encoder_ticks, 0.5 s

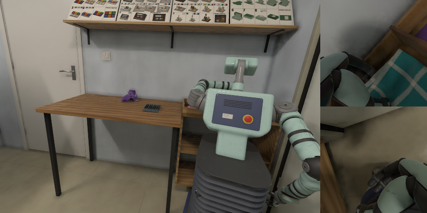R joints -40 17 -8 100 106 -18 60, 133 -264 398, 78 55 -31, -15 -31 -94, 33, tips 13 16 104, 18 62 105, 3 62 105. L joints 123 32 -79 82 98 -108 124, 651 -38 830, 1 1 -100, -98 -21 -1, 33, tips 12 -17 104, 18 -62 105, 3 -62 105. Torso joints 53. Base. Camera -860 107 1158, 91 33 -27, 35 -93 6
1589,2241,1958,3182,3251,1843,2728,33,13,16,104,18,62,105,3,62,105,3453,2408,1147,2984,3162,821,3462,33,12,-17,104,18,-62,105,3,-62,105,53,0,0,2048

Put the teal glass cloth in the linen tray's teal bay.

1589,2241,1958,3182,3250,1843,2728,33,13,16,104,18,62,105,3,62,105,3467,2414,1130,3018,3112,811,3500,33,13,-16,104,18,-63,105,3,-62,105,53,0,0,2048
